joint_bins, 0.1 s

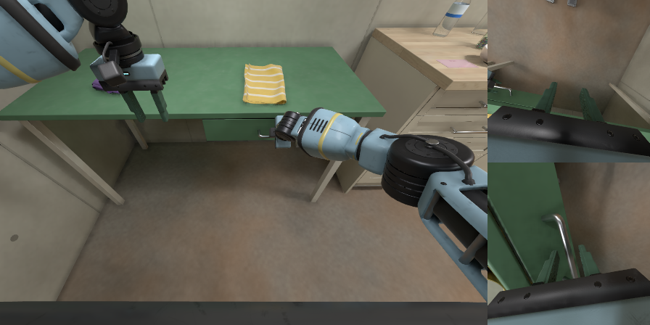R joints 107 13 -103 51 53 -43 -30, 768 -137 729, 64 0 -77, -77 -2 -64, 38. L joints 128 37 -81 89 96 -103 54, 556 208 988, 0 -1 -100, -1 100 -1, 44. Torso joints 351. Base. Head 0 51. Camera 209 0 1246, 63 0 -78, 0 -100 0

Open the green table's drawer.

128 128 128 128 128 128 128 0 128 128 128 128 128 128 128 102 128 128 128 128 128 128
